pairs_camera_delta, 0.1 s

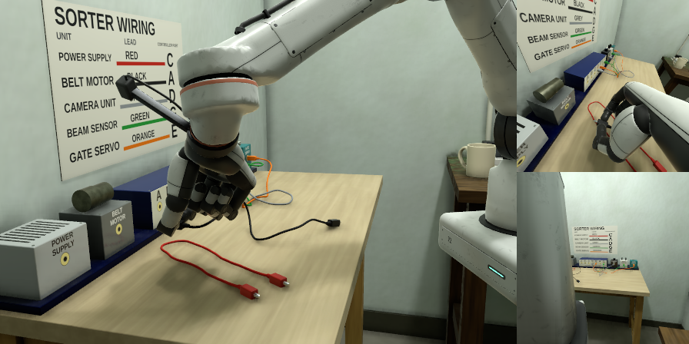R -127 89 759, -39 87 30, 27 -20 94, 0, tips 26 51 154, 26 79 156, 9 65 88, -15 61 79, -32 59 72. Base. Camera 303, -3 -98 -20

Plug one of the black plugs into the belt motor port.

position x=-30 y=+7 z=+32 rotation rx=+0.3 ry=+0.9 rz=+0.5 grip=+1 thumb thumb_x=+1 thumb_y=+18 thumb_z=-10 index index_x=+4 index_y=-18 index_z=-11 middle middle_x=+0 middle_y=+0 middle_z=-1 ring ring_x=+0 ring_y=+0 ring_z=+0 little little_x=+1 little_y=+0 little_z=+0 | base forward=+0 left=+0 turn_left=+0.0
